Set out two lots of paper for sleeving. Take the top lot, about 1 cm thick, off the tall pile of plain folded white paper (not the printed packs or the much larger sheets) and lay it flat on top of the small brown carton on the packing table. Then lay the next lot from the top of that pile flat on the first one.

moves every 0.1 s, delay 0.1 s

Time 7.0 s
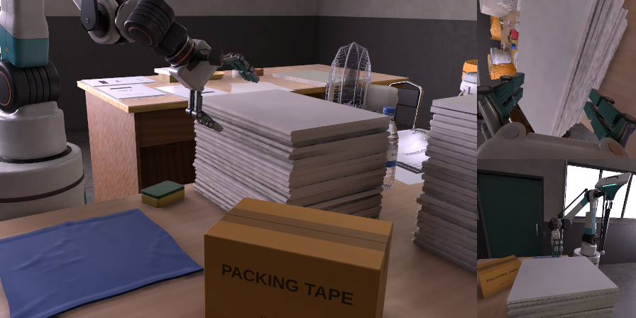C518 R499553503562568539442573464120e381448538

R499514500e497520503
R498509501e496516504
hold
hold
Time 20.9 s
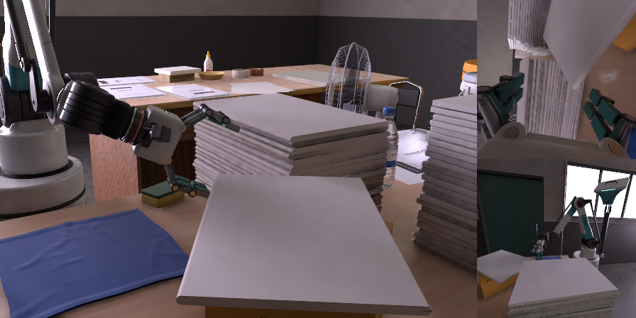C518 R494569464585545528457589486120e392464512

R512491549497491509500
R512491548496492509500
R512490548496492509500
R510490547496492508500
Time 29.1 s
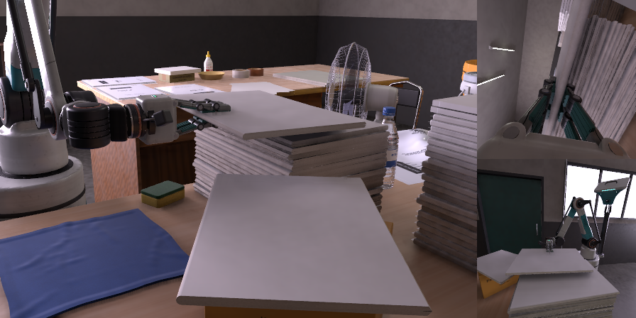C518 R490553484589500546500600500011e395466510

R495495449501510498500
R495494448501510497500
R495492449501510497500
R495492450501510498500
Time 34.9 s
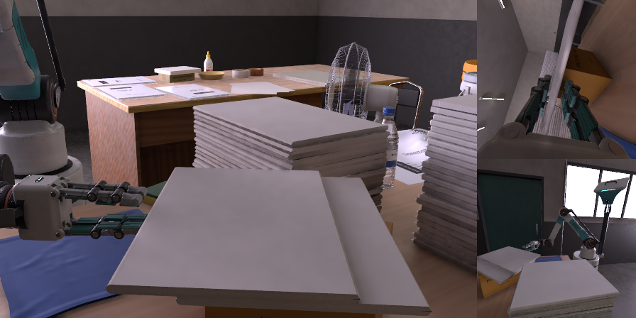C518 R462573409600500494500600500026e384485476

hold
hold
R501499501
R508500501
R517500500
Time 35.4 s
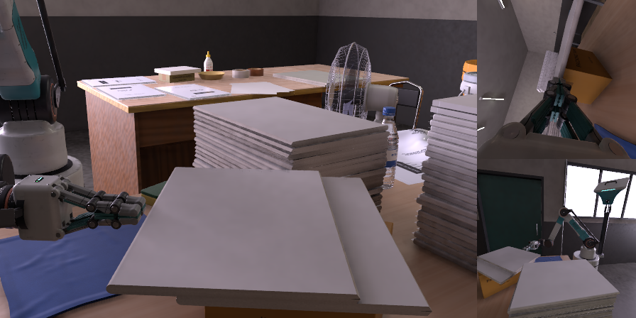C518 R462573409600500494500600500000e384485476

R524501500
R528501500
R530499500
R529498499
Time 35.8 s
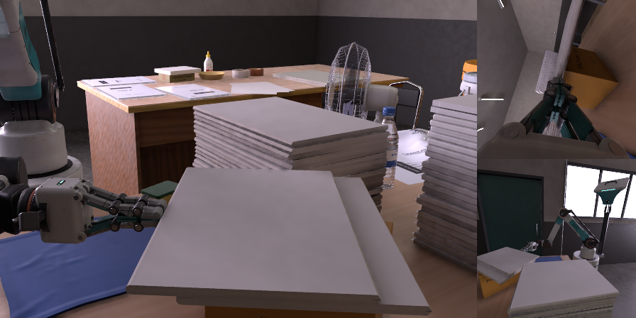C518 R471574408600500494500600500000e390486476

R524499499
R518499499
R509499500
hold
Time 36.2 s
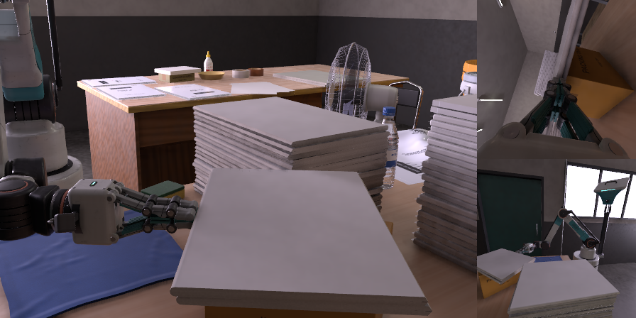C518 R482574408600500494500600500000e395488476

hold
R490495502
R480490503500500500540
R470481504500500500540
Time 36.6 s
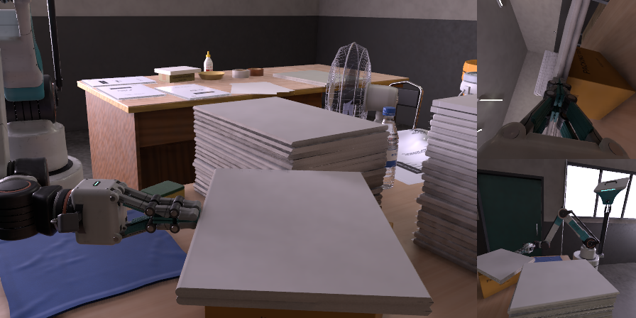C518 R482573408600500494500600500000e394487476

R465474505500500500540
R463470505500500500540
R465470505500500500540
R473476503500500500540
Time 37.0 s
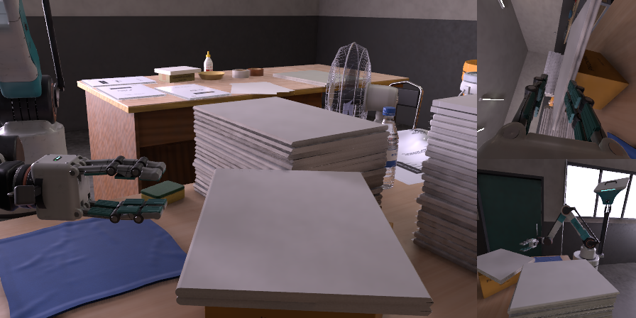C518 R467563409600500494500600500050e385479483

R482484501499500499540
R491492500499500499536
hold
hold
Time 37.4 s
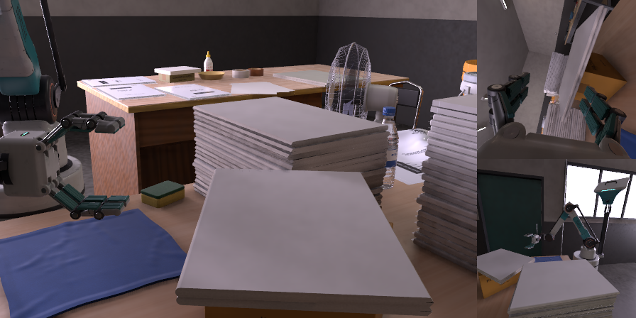C518 R458556409600500494500600500113e380474488

hold
hold
hold
hold
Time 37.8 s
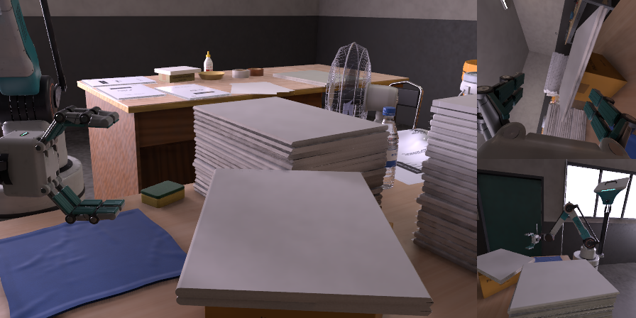C518 R458556409600500494500600500120e380474488

hold
hold
hold
hold
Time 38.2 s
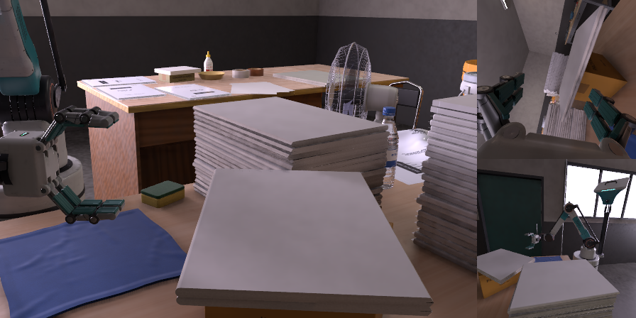C518 R458556409600500494500600500120e380474488

hold
hold
hold
hold
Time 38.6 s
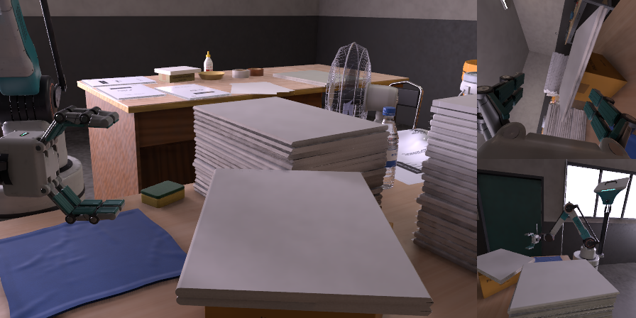C518 R458556409600500494500600500120e380474488

done
